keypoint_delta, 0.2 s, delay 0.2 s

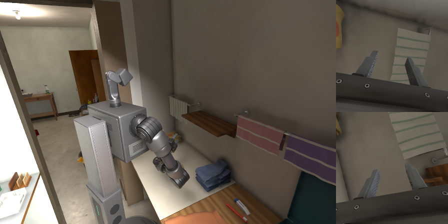R 43 663 1241, 50 -23 83, -12 -97 -20, 56. L -115 663 1455, 69 -27 67, -19 -96 -19, 61. Base. Camera 874, -2 33 94, 100 5 0

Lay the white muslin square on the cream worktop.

R519497531509470500491459476 L531497551486467478506467495 B500500500
